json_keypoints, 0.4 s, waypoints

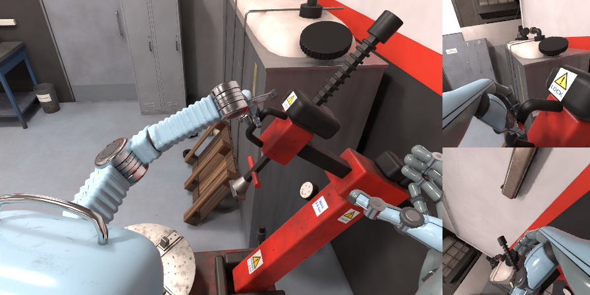R 399 -160 1759, 25 96 15, 97 -25 0, 108, tips 16 23 126, 25 155 127, 7 155 127, -11 156 122, -28 156 103. L 690 227 1551, 34 -34 -87, -71 -71 0, 16, tips 16 -74 127, 25 -106 127, 7 -107 127, -11 -103 122, -28 -105 106. Camera 51 -168 2012, 61 51 -60, 64 -77 0
{"right": {"points": [369.2, -275.0, 1741.1, 337.3, -144.0, 1758.6, 461.2, -176.3, 1758.6], "thumb": [16.1, 22.8, 126.3], "index": [24.9, 155.3, 127.3], "middle": [6.5, 155.1, 127.3], "ring": [-11.4, 155.8, 122.5], "little": [-28.0, 155.9, 103.0]}, "left": {"points": [648.5, 268.6, 1656.3, 677.3, 214.6, 1551.5, 702.3, 239.8, 1551.5], "thumb": [16.0, -74.5, 127.3], "index": [25.2, -106.0, 127.0], "middle": [6.7, -106.9, 126.6], "ring": [-11.1, -102.9, 122.5], "little": [-27.9, -105.3, 106.2]}}

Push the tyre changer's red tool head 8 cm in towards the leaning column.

{"right": {"points": [370.2, -275.6, 1740.6, 338.3, -144.6, 1758.2, 462.2, -177.0, 1758.1]}, "left": {"points": [665.4, 251.6, 1640.6, 699.7, 203.1, 1535.8, 713.9, 217.4, 1535.8], "thumb": [18.1, -90.4, 118.0], "index": [23.1, -92.3, 123.9], "middle": [6.0, -98.1, 125.1], "ring": [-11.1, -100.0, 121.5], "little": [-27.8, -102.3, 106.2]}}
